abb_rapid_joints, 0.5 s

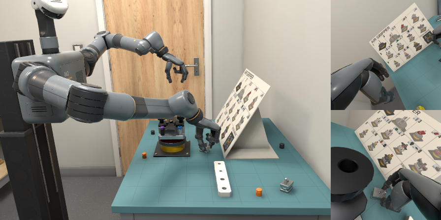R joints 69 53 -82 100 52 -45 50, 644 -69 28, 0 0 -100, 89 45 0, 7, tips 15 30 123, 25 62 124, 6 44 66, -13 41 59. L joints 60 109 -52 137 77 -58 56, 515 289 225, 0 0 -100, -100 1 0, 41, tips 17 -18 124, 26 -76 125, 6 -76 125, -13 -40 66. Torso joints 629. Base. Camera 596 -1046 467, -10 95 -28, 99 9 -6
T_ROB_R: MoveAbsJ [69.3,53.3,-82.0,99.8,52.1,-45.3,50.0], vmax, fine, tool0;
T_ROB_R: g_MoveTo 7.2;
T_ROB_R: Set_thumb [14.6,29.6,123.1];
T_ROB_R: Set_index [24.9,62.5,124.2];
T_ROB_R: Set_middle [5.6,44.0,66.4];
T_ROB_R: Set_ring [-13.3,40.6,58.5];
T_ROB_L: MoveAbsJ [59.7,108.6,-52.2,136.9,77.5,-58.1,56.0], vmax, fine, tool0;
T_ROB_L: g_MoveTo 41.2;
T_ROB_L: Set_thumb [16.8,-18.1,123.8];
T_ROB_L: Set_index [26.2,-75.6,124.6];
T_ROB_L: Set_middle [5.6,-75.8,124.8];
T_ROB_L: Set_ring [-13.1,-40.0,66.3];
Set_torso [628.7];
Set_base [0.0,0.0,0.0];

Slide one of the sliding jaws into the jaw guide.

T_ROB_R: MoveAbsJ [75.3,57.3,-78.6,106.5,55.4,-56.0,58.6], vmax, fine, tool0;
T_ROB_R: g_MoveTo 0.0;
T_ROB_R: Set_thumb [20.4,51.6,115.9];
T_ROB_R: Set_index [23.2,41.8,115.8];
T_ROB_R: Set_middle [5.6,45.0,62.9];
T_ROB_R: Set_ring [-13.3,41.5,57.6];
T_ROB_L: MoveAbsJ [59.8,108.7,-52.1,136.9,77.7,-58.2,55.9], vmax, fine, tool0;
T_ROB_L: g_MoveTo 41.0;
T_ROB_L: Set_thumb [16.9,-18.1,123.9];
T_ROB_L: Set_index [26.2,-75.5,124.6];
T_ROB_L: Set_middle [5.6,-76.3,124.8];
T_ROB_L: Set_ring [-13.3,-40.2,66.0];
